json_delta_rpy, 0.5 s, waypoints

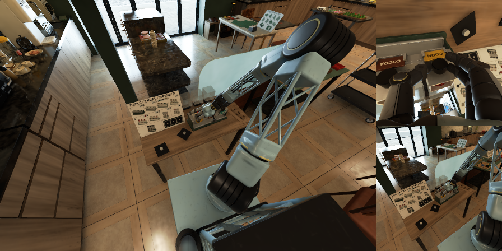R 621 -115 156, 35 34 -87, -11 94 32, 33, tips 0 -29 177, 30 22 177, 0 28 179, -30 103 172. Base. Camera 10 181 938, 57 -18 -80, -30 -96 0

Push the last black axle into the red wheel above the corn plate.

{"arm": {"position": {"x": 2.0, "y": 1.2, "z": -0.5}, "grip": 0.12, "thumb": {"thumb_x": 0.0, "thumb_y": 6.0, "thumb_z": -1.8}, "index": {"index_x": 0.0, "index_y": -0.5, "index_z": -0.4}, "middle": {"middle_x": 0.0, "middle_y": -7.9, "middle_z": -2.0}, "ring": {"ring_x": 0.0, "ring_y": -0.7, "ring_z": 0.1}}}
